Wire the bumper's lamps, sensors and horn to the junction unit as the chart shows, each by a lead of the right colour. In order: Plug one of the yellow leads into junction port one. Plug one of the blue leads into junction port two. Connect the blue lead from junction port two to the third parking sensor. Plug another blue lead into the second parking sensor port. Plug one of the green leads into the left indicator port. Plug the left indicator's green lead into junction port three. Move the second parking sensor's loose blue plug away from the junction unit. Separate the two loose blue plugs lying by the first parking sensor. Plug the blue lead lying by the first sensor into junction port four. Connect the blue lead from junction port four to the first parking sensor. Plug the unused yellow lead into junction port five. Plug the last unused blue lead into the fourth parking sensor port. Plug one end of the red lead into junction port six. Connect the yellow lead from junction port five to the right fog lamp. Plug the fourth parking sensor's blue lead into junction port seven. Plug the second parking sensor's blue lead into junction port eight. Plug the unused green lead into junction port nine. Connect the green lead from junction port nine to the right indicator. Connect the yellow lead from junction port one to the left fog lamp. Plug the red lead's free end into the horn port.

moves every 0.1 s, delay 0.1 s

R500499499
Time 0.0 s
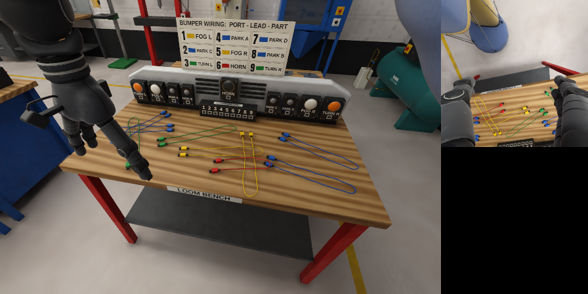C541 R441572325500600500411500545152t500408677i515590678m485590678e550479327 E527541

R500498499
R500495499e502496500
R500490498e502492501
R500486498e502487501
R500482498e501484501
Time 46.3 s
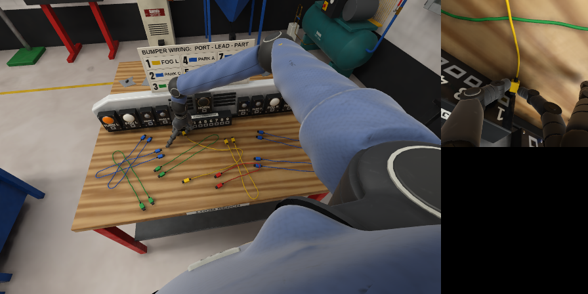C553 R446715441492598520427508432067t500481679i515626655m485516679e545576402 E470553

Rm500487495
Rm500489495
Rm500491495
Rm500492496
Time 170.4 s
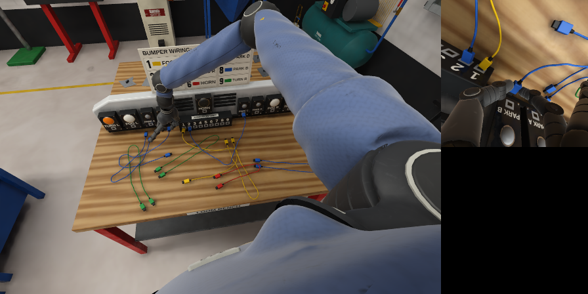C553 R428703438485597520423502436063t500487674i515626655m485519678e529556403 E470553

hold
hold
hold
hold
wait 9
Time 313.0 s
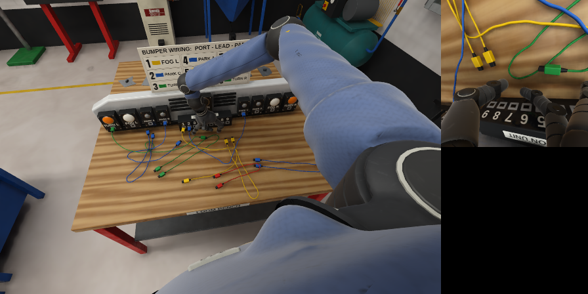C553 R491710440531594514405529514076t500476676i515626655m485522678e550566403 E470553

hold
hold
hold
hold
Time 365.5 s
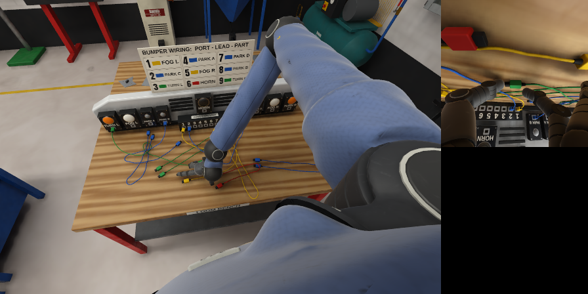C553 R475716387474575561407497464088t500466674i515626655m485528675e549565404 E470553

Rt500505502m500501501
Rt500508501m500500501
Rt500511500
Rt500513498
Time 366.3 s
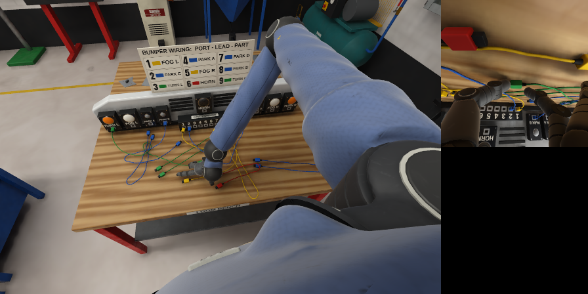C553 R475716387475575561407497464075t500481674i515626655m485531678e549565404 E470553

R500485498t500490503e529504498
R501479498t500494502e539505497
R500477499e538504497
R499484499e523502497
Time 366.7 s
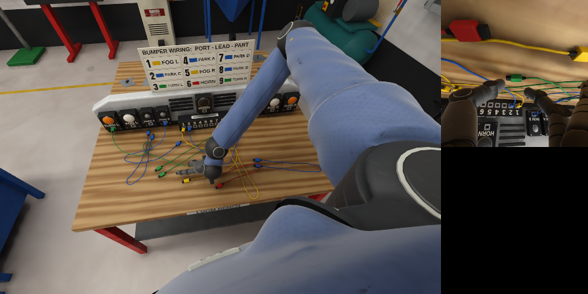C553 R476711387475575561407497465086t500470676i515626655m485531678e561568403 E470553

R498494499t500499500e508499500
Re499496502
hold
hold
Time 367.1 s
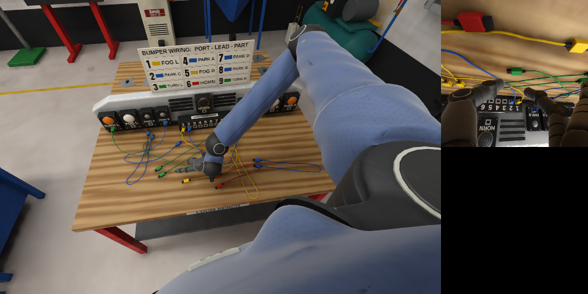C553 R475707387474575560407497464087t500468676i515626655m485531678e566569402 E470553

hold
hold
R500498498
R500498498
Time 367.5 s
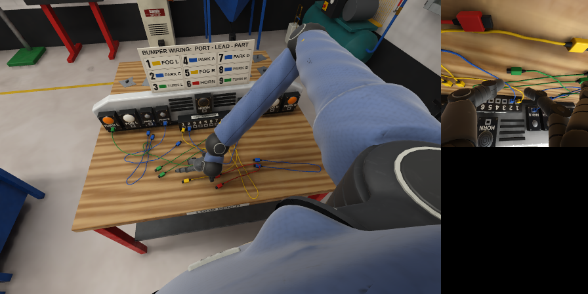C553 R475707387474575561407497464088t500468676i515626655m485531678e566569402 E470553

hold
hold
R497499496499503500500e510516496
R497497497498506499500
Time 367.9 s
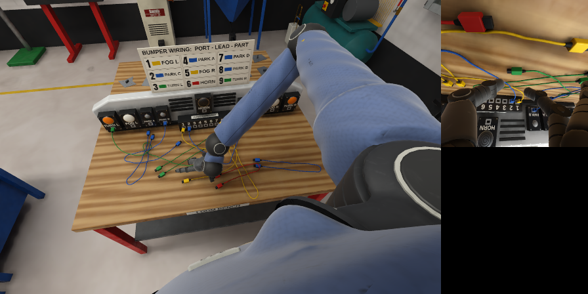C553 R475707387475575561406497465088t500468676i515626655m485531678e567569402 E470553

R498496499497508498500
R498495501497509498500e495529494
R497496500496511497500e476522498
R496495499496513497500e467516501
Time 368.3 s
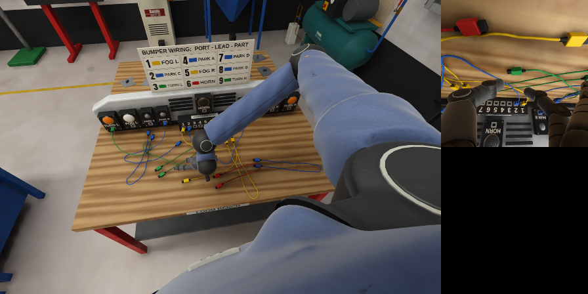C553 R474706387483579559403497476088t500468676i515626655m485531678e570583399 E470553

R495495499495514497500
R496495499495514497500e462498503
R495495499493519496500e451480509
R493495500489526496500e443463510
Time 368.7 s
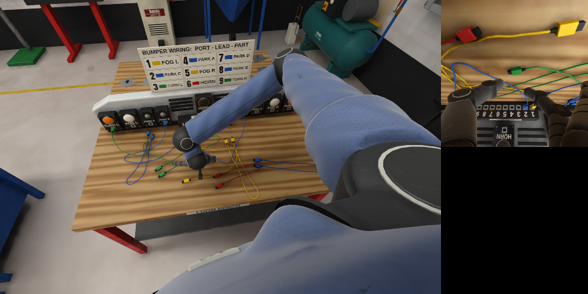C553 R474705387496584554400499495088t500468676i515626655m485531678e557586399 E470553

R491497500486531497500e448454509
R492500500485533499500e461455506
R493503500485532501500e477463504
R494504501486530502500e496483502
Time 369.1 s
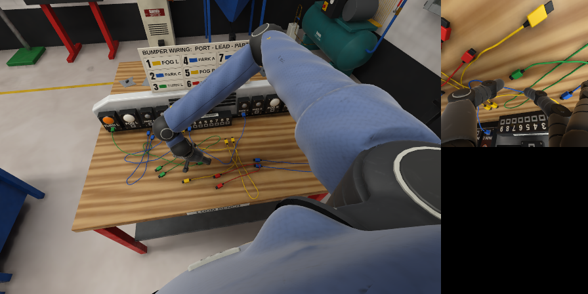C553 R473706387518592534408504539088t500468676i515626655m485531678e537570403 E470553

R496504501487526503500e511499501
R497504501490519503500
R497502500494512503500
hold
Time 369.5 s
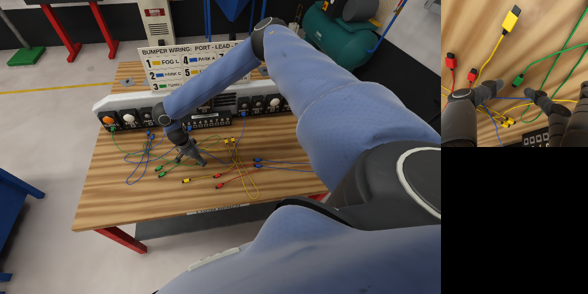C553 R470708387522597512425509566088t500468676i515626655m485531678e537566403 E470553

hold
hold
hold
R500499499t500508500m500492500
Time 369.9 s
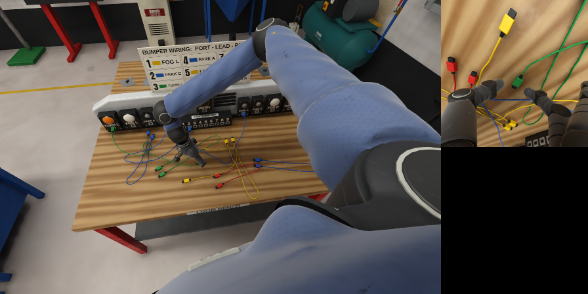C553 R470708387522597510427509568088t500468676i515626655m485531678e539567403 E470553

hold
hold
hold
hold
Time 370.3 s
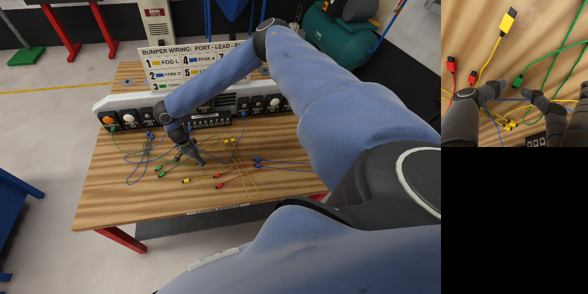C553 R470708387522597510427509568076t500476677i515626655m485523678e539567403 E470553

hold
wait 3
R497505502
R495511505
R496513504
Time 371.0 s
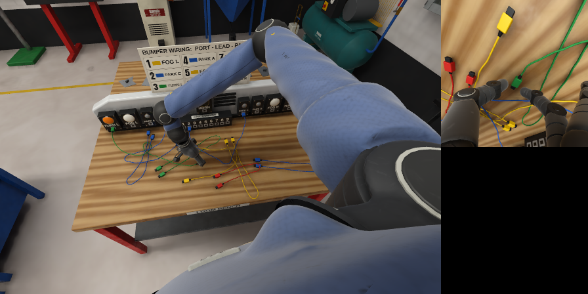C553 R470710388522597510427509567076t500476677i515626655m485523678e539567403 E470553

R498512501
R499510499
R500507499
hold
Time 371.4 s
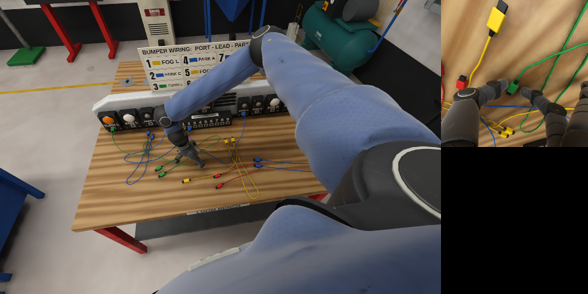C553 R469715389522597510427509568076t500476677i515626655m485523678e537571402 E470553

R500500498
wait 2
Rt500508500m500492501
hold
Rt500508500m500492501
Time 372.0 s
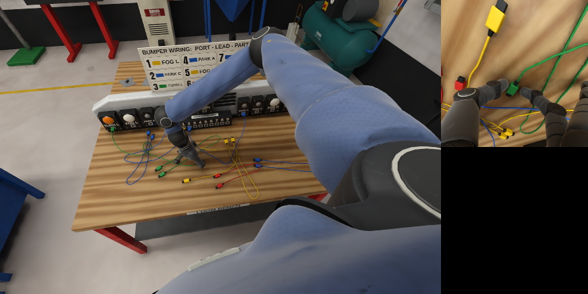C553 R469716389522597510427509568074t500477677i515626655m485522678e537572402 E470553

Rt500509499m500492500
Rt500510499m500490499
Rt500511498m500489498
Rm500488495
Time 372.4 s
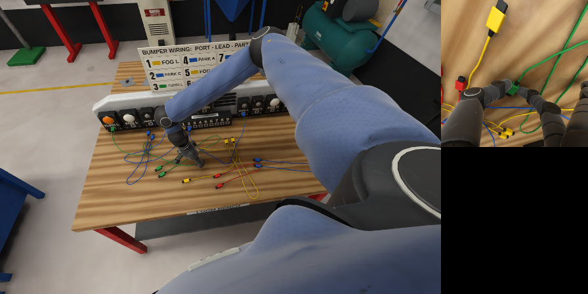C553 R469715389522597511427509568065t500484678i515626655m485516680e537572402 E470553

Rt500509495m500490495
Rt500508494m500492496
Rt500504495m500492496
Rt500504495m500491496
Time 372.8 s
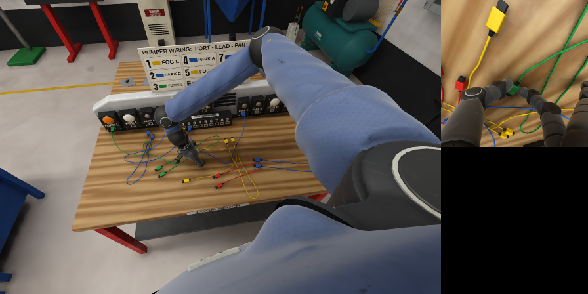C553 R469715389522597510427509568064t500485677i515626655m485517679e537572402 E470553

Rt500504496m500490495
R500498498
R500490498e500493501
R500480499
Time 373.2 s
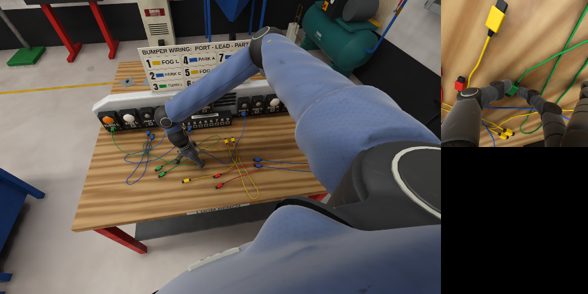C553 R469716389522597510427509568065t500483674i515626655m485516678e537572402 E470553

R499474499
R500475499
R500484499
hold
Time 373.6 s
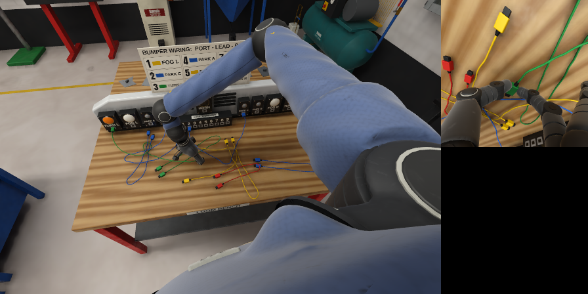C553 R469707389522597511427509567065t500483674i515626655m485516678e539566403 E470553

hold
hold
hold
hold
